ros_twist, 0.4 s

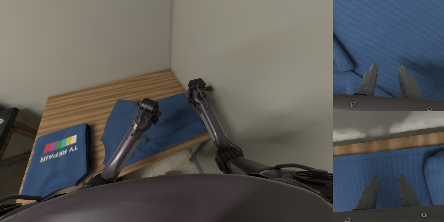R 578 -230 107, 16 -17 -97, -96 -26 -11, 31. L 472 51 97, 17 5 -98, 66 -75 8, 33. Base. Head -5 54. Camera 128 -7 691, 58 -5 -81, -9 -100 0

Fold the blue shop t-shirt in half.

right_twist: {linear: {x: -0.004, y: -0.002, z: 0.002}, angular: {x: 0.00, y: 0.00, z: 0.00}}
right_gripper: {position: 0.031}
left_twist: {linear: {x: -0.004, y: -0.002, z: 0.002}, angular: {x: 0.00, y: 0.00, z: 0.00}}
left_gripper: {position: 0.033}
cmd_vel: {linear: {x: 0.019, y: 0.003}, angular: {z: 0.017}}
head: {pan: 0.00, tilt: 0.00}
